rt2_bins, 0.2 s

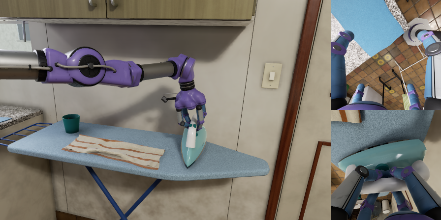R 642 -830 990, 10 -22 -97, 56 -79 24, 2, tips 0 -12 174, 10 -2 172, 0 9 174, -10 0 173. L 444 405 1199, 0 0 -100, 0 -100 0, 195, tips 0 110 179, 110 0 179, 0 -110 179, -110 0 179. Camera -268 -806 1345, 95 11 -30, 13 -99 3

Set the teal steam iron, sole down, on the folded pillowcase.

0 128 128 129 128 128 128 255 128 127 129 128 128 128 128 128 128 128 128 128 128 128 128 128 128 128 0 128 128 128 128 128 128 128 128 128 128 128 128
